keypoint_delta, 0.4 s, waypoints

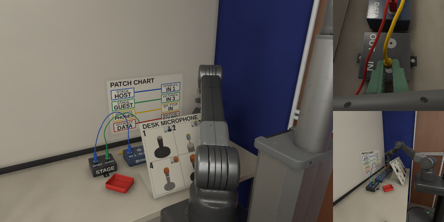R 161 541 1183, -51 78 -36, -59 -2 80, 11. Base. Camera 631, 0 34 94, 100 -1 0

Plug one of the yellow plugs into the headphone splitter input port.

R500507500494500509506500493 B500500500
